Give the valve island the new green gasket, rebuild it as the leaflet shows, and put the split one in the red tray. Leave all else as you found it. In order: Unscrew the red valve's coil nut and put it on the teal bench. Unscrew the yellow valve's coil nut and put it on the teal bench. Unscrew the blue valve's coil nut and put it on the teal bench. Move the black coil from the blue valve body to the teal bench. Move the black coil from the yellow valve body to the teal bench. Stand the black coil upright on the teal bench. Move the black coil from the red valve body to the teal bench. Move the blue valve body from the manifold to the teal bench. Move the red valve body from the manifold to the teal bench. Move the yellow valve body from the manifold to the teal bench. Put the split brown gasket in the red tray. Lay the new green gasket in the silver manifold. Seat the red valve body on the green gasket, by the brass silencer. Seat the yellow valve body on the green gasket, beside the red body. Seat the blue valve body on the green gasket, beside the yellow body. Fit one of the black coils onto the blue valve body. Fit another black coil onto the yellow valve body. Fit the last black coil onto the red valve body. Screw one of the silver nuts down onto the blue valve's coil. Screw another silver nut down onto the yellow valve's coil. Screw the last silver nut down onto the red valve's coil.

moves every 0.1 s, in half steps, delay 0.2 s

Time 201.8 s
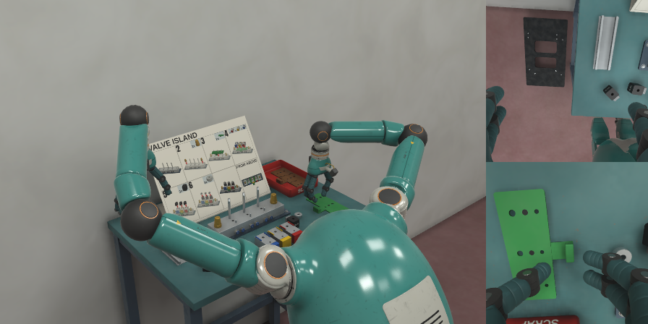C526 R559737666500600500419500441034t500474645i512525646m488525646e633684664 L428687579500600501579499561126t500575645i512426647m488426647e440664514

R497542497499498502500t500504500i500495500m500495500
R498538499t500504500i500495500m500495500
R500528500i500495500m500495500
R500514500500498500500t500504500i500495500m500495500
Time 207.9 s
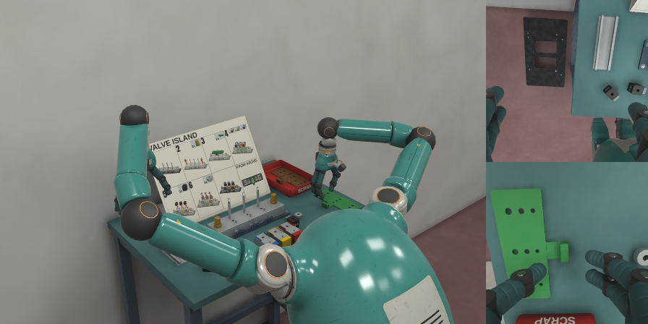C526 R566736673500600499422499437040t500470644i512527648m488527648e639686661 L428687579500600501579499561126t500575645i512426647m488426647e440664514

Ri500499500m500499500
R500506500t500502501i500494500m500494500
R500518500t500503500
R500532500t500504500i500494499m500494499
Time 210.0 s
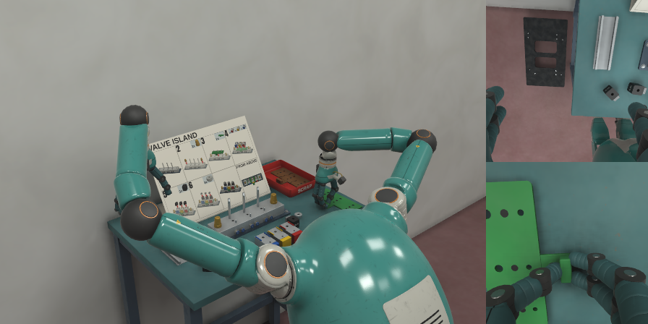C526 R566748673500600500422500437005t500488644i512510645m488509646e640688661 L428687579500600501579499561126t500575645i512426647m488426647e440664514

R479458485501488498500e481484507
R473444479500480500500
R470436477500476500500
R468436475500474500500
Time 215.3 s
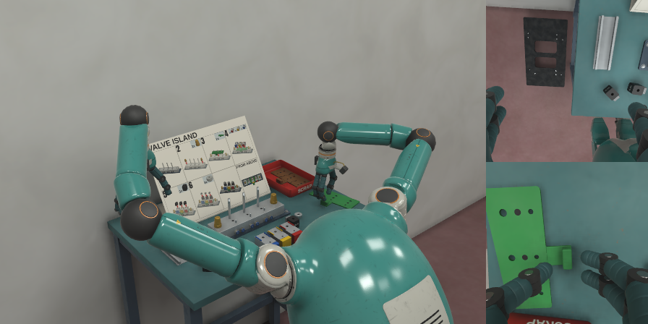C526 R566742676500600500435500424029t500476645i512523647m488522646e639687661 L428687579500600501579499561126t500575645i512426647m488426647e440664514

R498510499
R500510500
R500510500
R500510500
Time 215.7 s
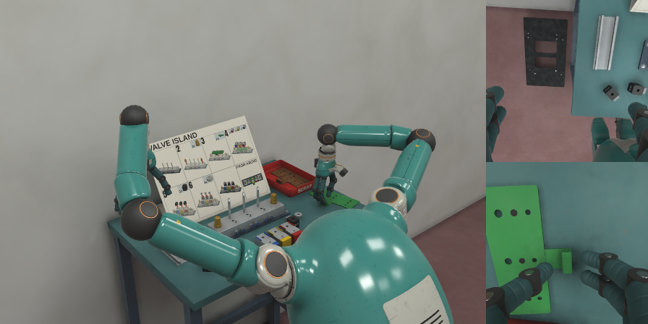C526 R566744676500600500435500424029t500477645i512523647m488522646e639688662 L428687579500600501579499561126t500575645i512426647m488426647e440664514

R500510500
R500510500
R500510500
R500510500
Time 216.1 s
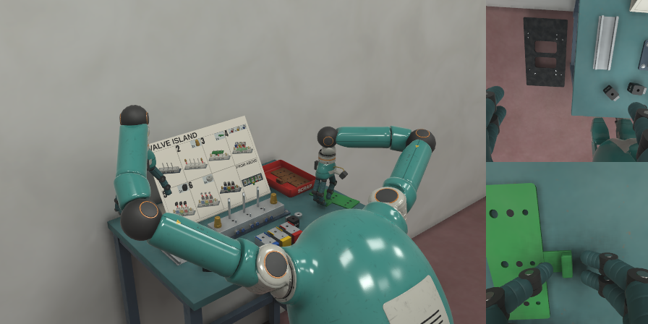C526 R566746676500600500435500424029t500477645i512523647m488522646e639688662 L428687579500600501579499561126t500575645i512426647m488426647e440664514

R500510500
R500510500
R500508500
R500500500t500500501
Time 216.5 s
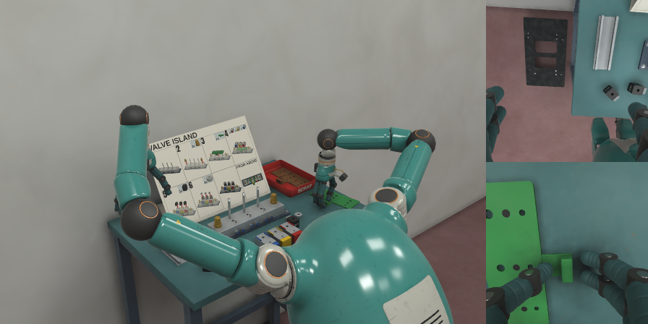C526 R566748676500600500435500424028t500477645i512523647m488522646e639689662 L428687579500600501579499561126t500575645i512426647m488426647e440664514

hold
hold
hold
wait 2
Rt500505500i500494499m500496500
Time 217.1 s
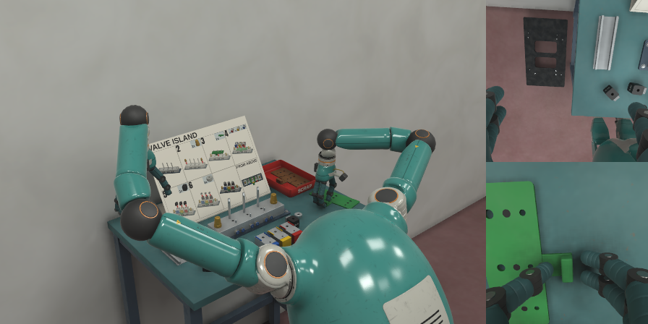C526 R566748676500600500435500424028t500477646i512523647m488522646e639689662 L428687579500600501579499561126t500575645i512426647m488426647e440664514

hold
Rt500506500i500494500
Rt500506499i500495500m500496500
R498502499500500500500t500506499i500495500m500496500
Rt500506500i500495500m500496501
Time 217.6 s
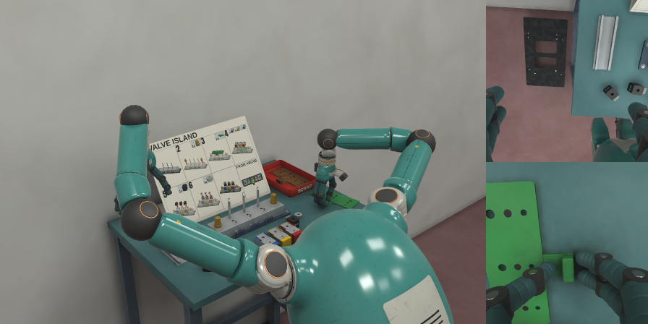C526 R566748677500600500435500424019t500481646i512516647m488518646e639689662 L428687579500600501579499561126t500575645i512426647m488426647e440664514

Rt500505500i500495500m500496500
Rt500505500i500500499m500495500
Rt500506500m500495500
Rt500506500m500499500
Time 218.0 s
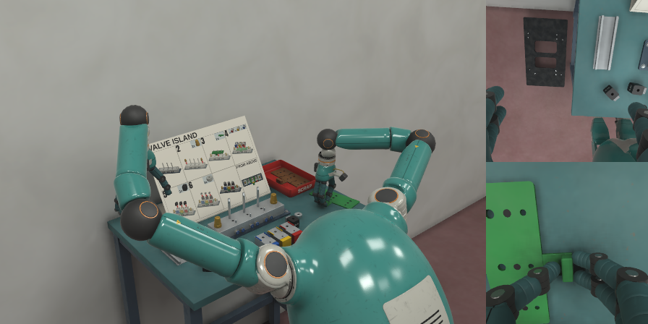C526 R566748676500600500435500424011t500485646i512513647m488514647e639688662 L428687579500600501579499561126t500575645i512426647m488426647e440664514

Rt500508496i500492498m500494497
Rt500515491i500486495m500488494
Rt500521488i500482493m500482492
hold
R498500499t500520490m500485493
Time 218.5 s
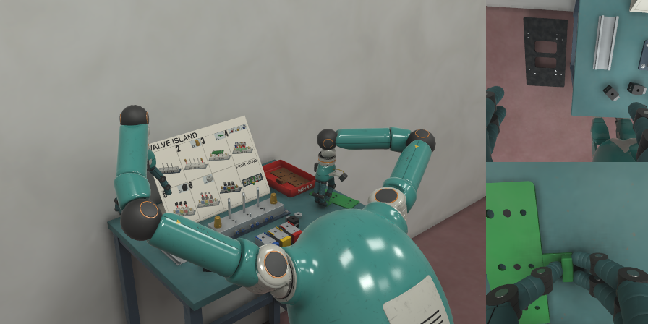C526 R566748676500600500435500424007t500488645i512512646m488512646e639689662 L428687579500600501579499561126t500575645i512426647m488426647e440664514

R494500492
R487500484i500485494
R481500479
R478498476
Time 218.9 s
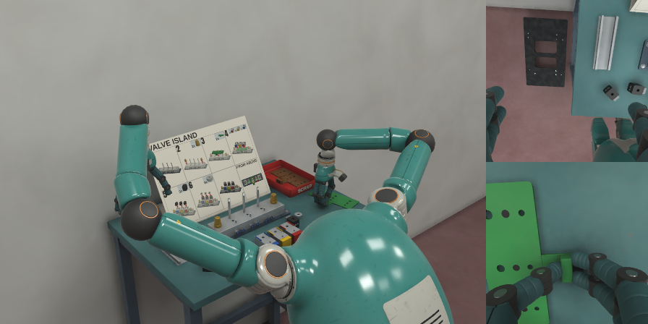C526 R565748675500600500435500424006t500488645i512511646m488511646e638689662 L428687579500600501579499561126t500575645i512426647m488426647e440664514

R478496476
R480494477
R481492479
R483488480
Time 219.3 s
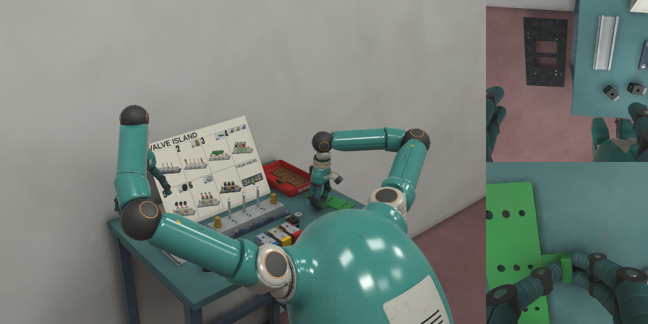C526 R560747670500600500435500424006t500488645i512511646m488511646e635688664 L428687579500600501579499561126t500575645i512426647m488426647e440664514

R484484481
R485482484
R486482485
R489486488
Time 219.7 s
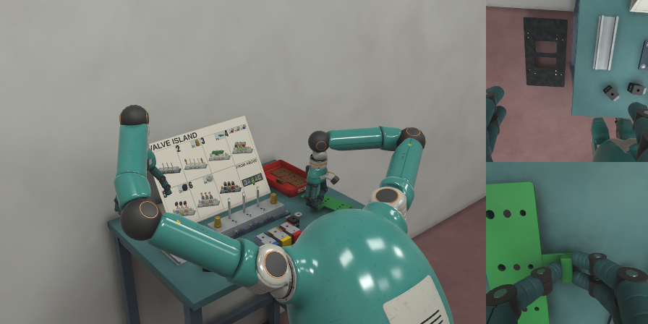C526 R557745666500600500435500424006t500488645i512511646m488511646e632688665 L428687579500600501579499561126t500575645i512426647m488426647e440664514

R494492492
hold
hold
hold
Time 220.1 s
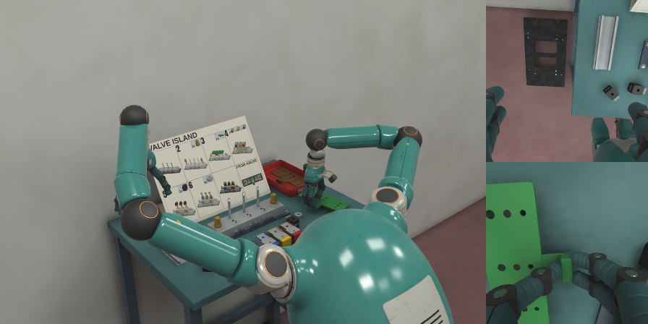C526 R555742664500600500435500424006t500488645i512511646m488511646e630687666 L428687579500600501579499561126t500575645i512426647m488426647e440664514

R500488500500496500500
R498476499500490500500
R494458498501482498500
R491444495501476498500
R490436494500474500500
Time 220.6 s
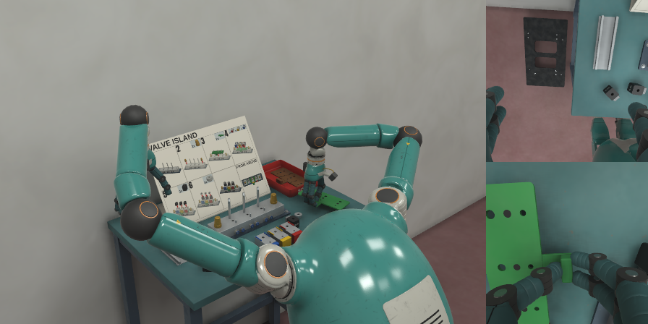C526 R555740664500600500437500422006t500488645i512511646m488511646e629687666 L428687579500600501579499561126t500575645i512426647m488426647e440664514

R489434491500472500500e482478500
R484436488500468500500e473474501
R476438485501468498500
R467448483501468498500
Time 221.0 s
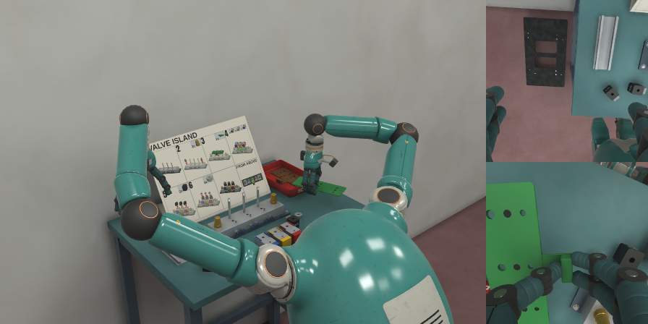C526 R553725662500600500456500410006t500488645i512511646m488511646e624682667 L428686579500600501579499561126t500575645i512426647m488426647e440664514

R463456479500466500500
R461468477500464500500
R460476479500464500500
R457484476500464500500
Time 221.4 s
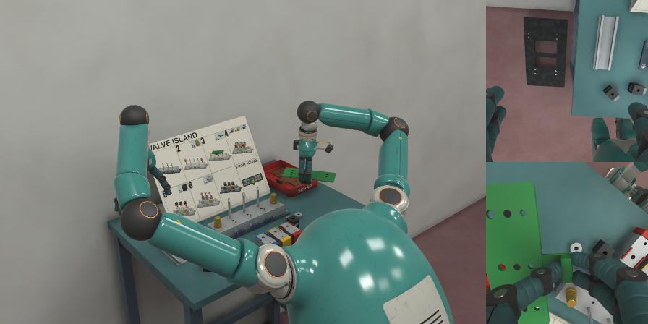C526 R546715659500600500477500403006t500488645i512511646m488511646e617679668 L428687579500600501579499561126t500575645i512426647m488426647e440664514

R454490474500466500500
R448496471500466500500e445488500
R444500470500464500500
R440502469502464501500
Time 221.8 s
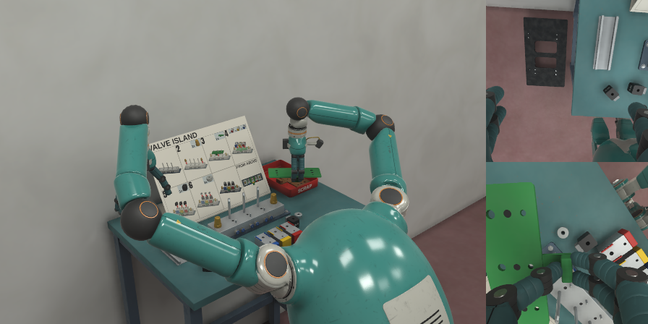C526 R537711653500600500504500400006t500488645i512511646m488511646e605677669 L428687579500600501579499561126t500575645i512426647m488426647e440664514

R440506469502464501500
R442506469500464500500
R447504470500466500500
R454504474500470503500
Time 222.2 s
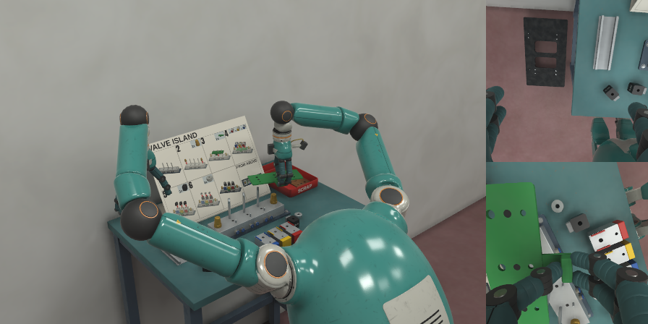C526 R524712647500600500531500405006t500488645i512511646m488511646e591676668 L428687579500600501579499561126t500575645i512426647m488426647e440664514

R461506477500474503500e462500491
R463510476500480500500e462496489
R460512473500484500500
R466512476502488501500
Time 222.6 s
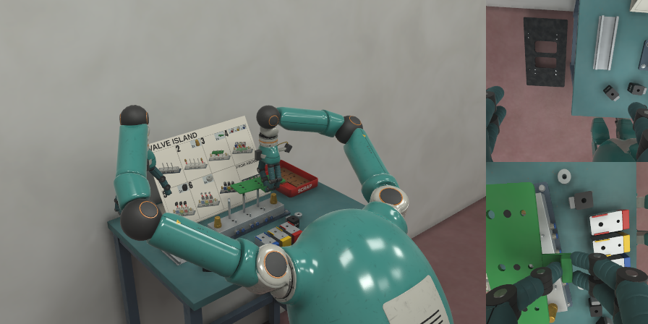C526 R513713640500600500553500415006t500488645i512511646m488511646e578677666 L428687579500600501579499561126t500575645i512426647m488426647e440664514

R477510483502492501500
R490504494499496502500
R498500499499498502500
hold
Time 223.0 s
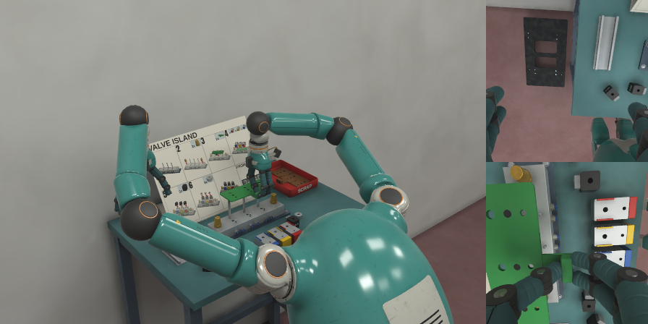C526 R507716636500600501560501420006t500488645i512511646m488511646e572677664 L428687579500600501579499561126t500575645i512426647m488426647e440664514

R500500500
hold
R498502499503500500500
R500506497504500498500
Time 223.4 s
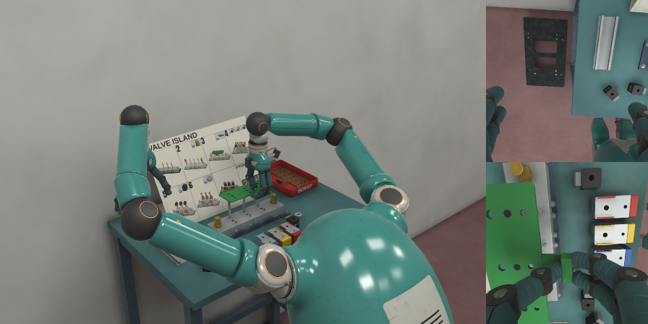C526 R506716636499600500561500420006t500488645i512511646m488511646e572678665 L428687579500600501579499561126t500575645i512426647m488426647e440664514

R500508497506500500500
R498508499
R500508500503500500500
R500510500
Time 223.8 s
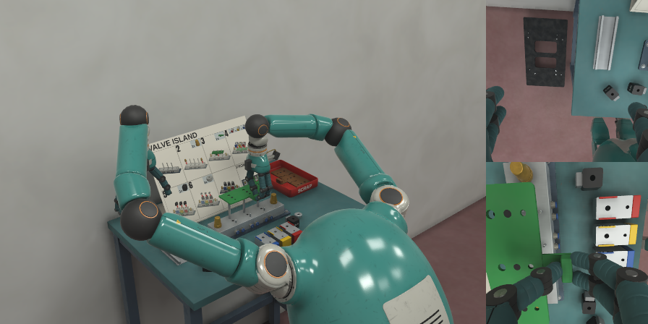C526 R506717636500600503561503421006t500488645i512511646m488511646e571678664 L428687579500600501579499561126t500575645i512426647m488426647e440664514

R500508500
R498504499
R501502498
hold
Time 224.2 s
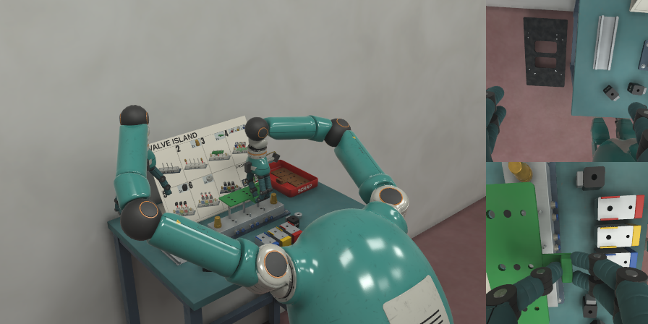C526 R506719636500600504561503421006t500488645i512511646m488511646e571678664 L428687579500600501579499561126t500575645i512426647m488426647e440664514

R502502501
R502502501
R500506500
R500510500
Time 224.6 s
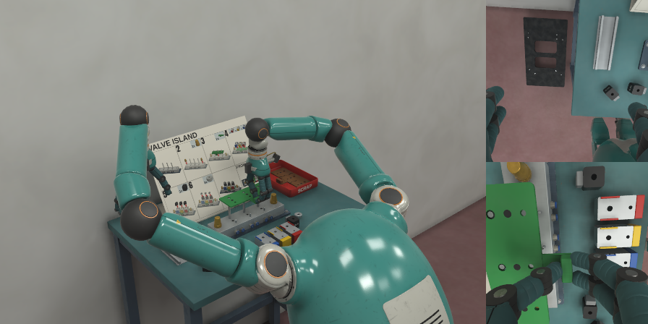C526 R506719636500600504561503421006t500488645i512511646m488511646e571679665 L428687579500600501579499561126t500575645i512426647m488426647e440664514

R500508500
hold
hold
R500506500
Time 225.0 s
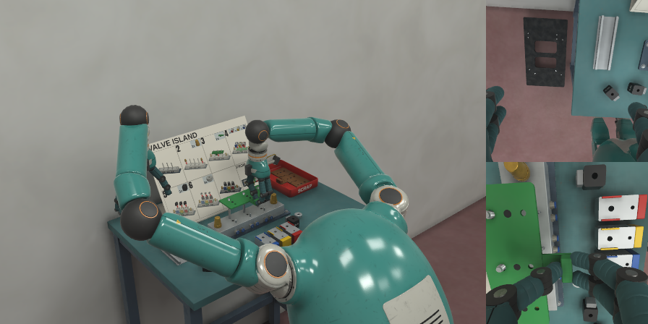C526 R506721636500600504561503421006t500488645i512511646m488511646e571680665 L428687579500600501579499561126t500575645i512426647m488426647e440664514

R500516500
R500522500
R500524500
R500526500
R500526500
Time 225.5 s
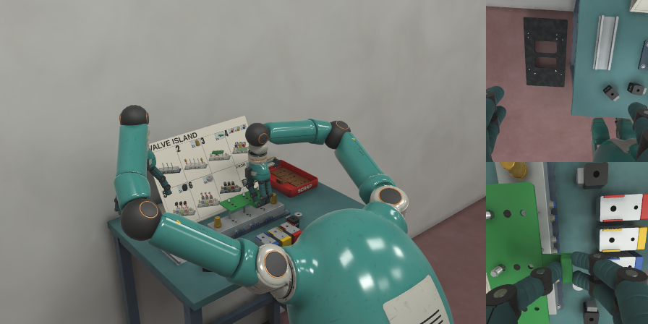C526 R506724636500600504561503421006t500488645i512511646m488511646e571681666 L428687579500600501579499561126t500575645i512426647m488426647e440664514

R500524500e505506504
R500524500
R500522500
R500520500
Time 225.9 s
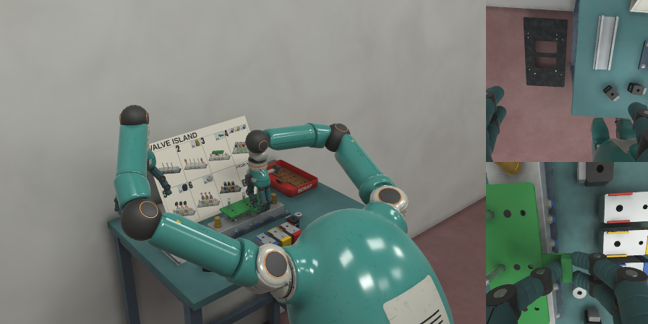C526 R506730636500600504561503421006t500488645i512511646m488511646e572684667 L428687579500600501579499561126t500575645i512426647m488426647e440664514

R498516499
R498514499
R500514500
R500514500
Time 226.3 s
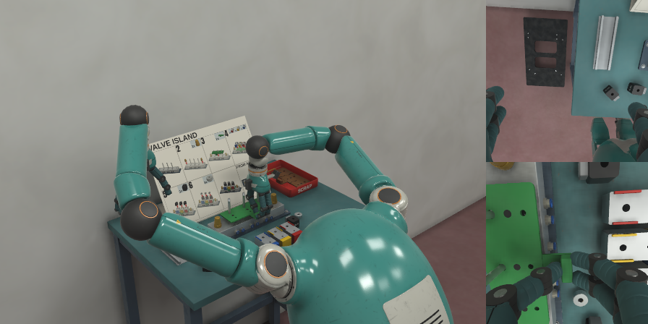C526 R506734636500600504561503421006t500488645i512511646m488511646e572686667 L428687579500600501579499561126t500575645i512426647m488426647e440664514

R500512500
R500508500
hold
hold
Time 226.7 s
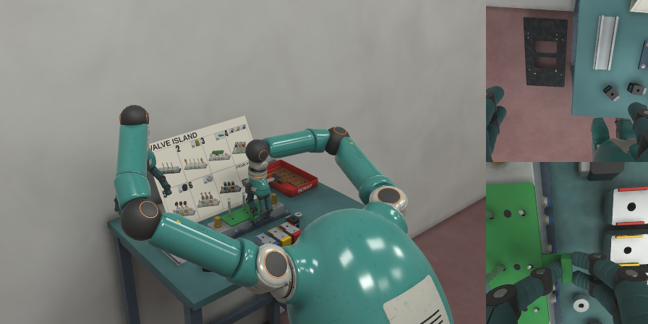C526 R506738636500600504561503421006t500488645i512511646m488511646e572687668 L428687579500600501579499561126t500575645i512426647m488426647e440664514

R500500500
Ri500486495m500484493
Rt500516493i500489497m500488495
Rt500505498i500496499m500496499
Rt500499500i500501500m500501500
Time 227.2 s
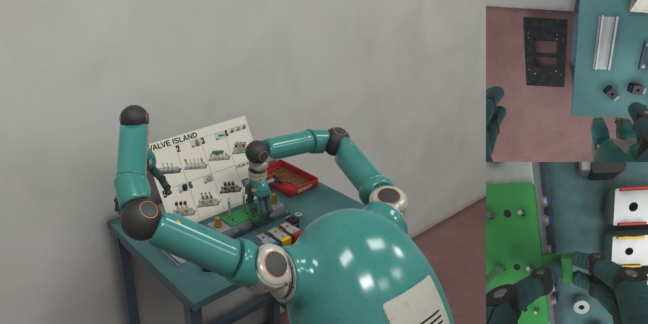C526 R506738636500600504561503421006t500488645i512511646m488511646e572688668 L428687579500600501579499561126t500575645i512426647m488426647e440664514

Rt500498500i500502500m500502500
R500498500t500497499i500503499m500503499
R500486500t500497500i500504500m500504500
R502472501t500495500i500505500m500505500
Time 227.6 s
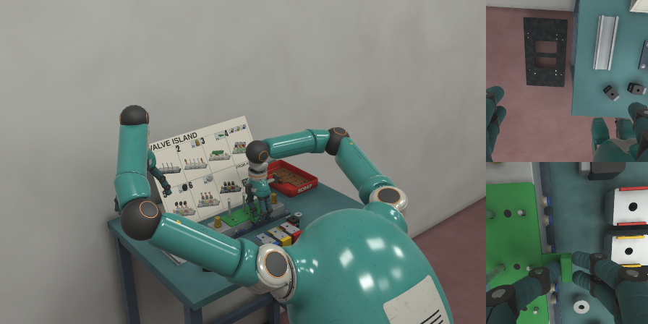C526 R506738636500600504561503421011t500485646i512513647m488513646e572687668 L428687579500600501579499561126t500575645i512426647m488426647e440664514

R507460498
R512458495497500500500
R519476493494500500500
R525498492494500500500i500501500m500501501e522496505
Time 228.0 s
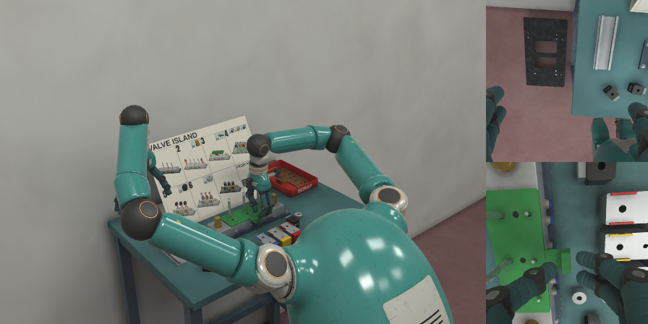C526 R507731635500600504561503421020t500480646i512518646m488518646e572685667 L428687579500600501579499561126t500575645i512426647m488426647e440664514

R517504496e519498506
Re507496501
hold
hold
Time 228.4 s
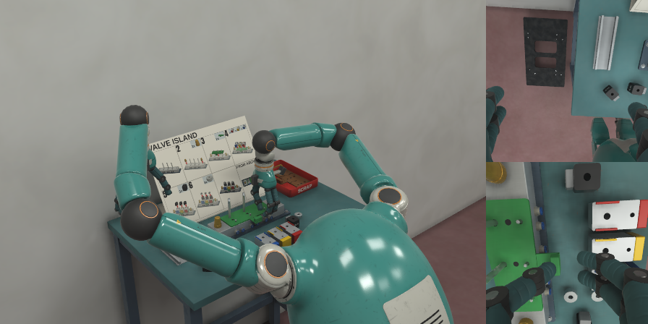C526 R511730634500600501561501421022t500480646i512519646m488519647e576683668 L428687579500600501579499561126t500575645i512426647m488426647e440664514

R504488498t500496500i500504500m500504500
R514480496t500488500i500513500m500512500
R537494487t500480500i500520500m500520500
R559516480t500475500i500525500m500525500
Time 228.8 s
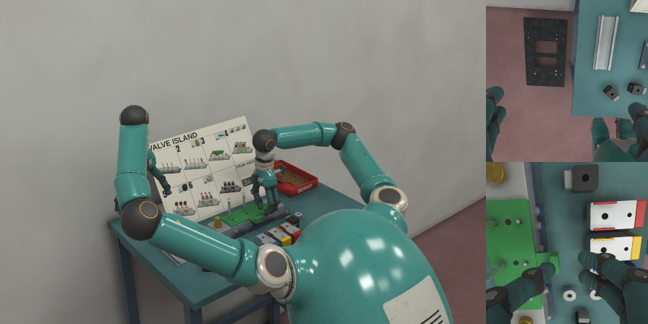C526 R512728634500600501561501421026t500478646i512521646m488521647e576683668 L428687579500600501579499561126t500575645i512426647m488426647e440664514

R573532476t500473500i500527500m500527500
R576538476t500478500i500523500m500523499
R562532480498498499500
R539520486
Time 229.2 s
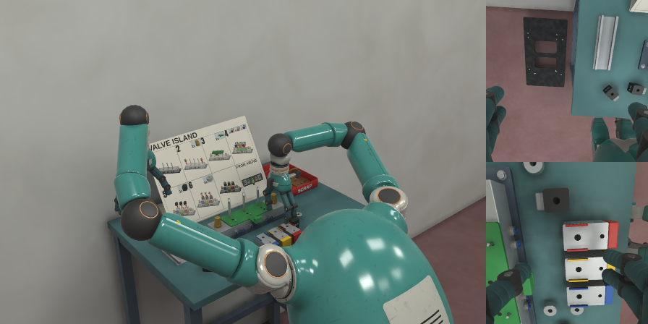C526 R527733629499600501561501421092t500445646i512554647m488553648e587684671 L428687579500600501579499561126t500575645i512426647m488426647e440664514

R518510494498500499500
R505502497
hold
hold
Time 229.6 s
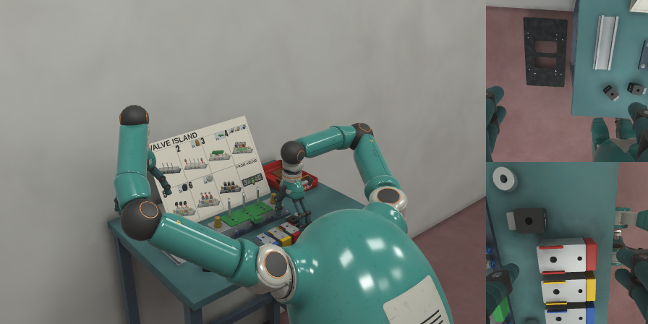C526 R532736627500600500561500421103t500439646i512560647m488560646e591686672 L428687579500600501579499561126t500575645i512426647m488426647e440664514

R499514502t500506499i500497499m500495500e498500499
R499528502t500513500i500489500m500488500e499508502
R500538500i500488500m500487500e499516504
R500542500i500488500m500488500e498522506
R500536500t500504500i500488500m500489500e495520503
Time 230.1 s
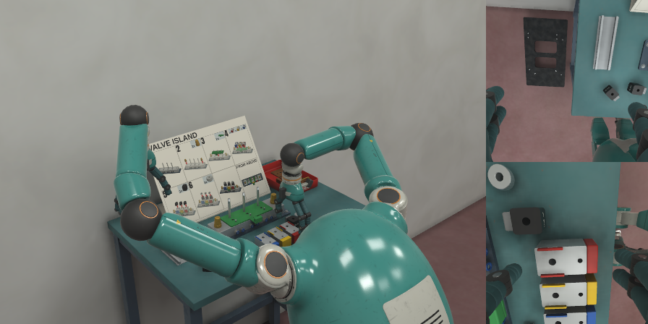C526 R532739627500600500561500421093t500445646i512556646m488555646e591686672 L428687579500600501579499561126t500575645i512426647m488426647e440664514

R500528500t500503499i500495500m500495500e497514503
R500516500t500505499i500495500m500501500e497508500
Rt500501500m500496500
R503500497t500511500i500488499m500487499
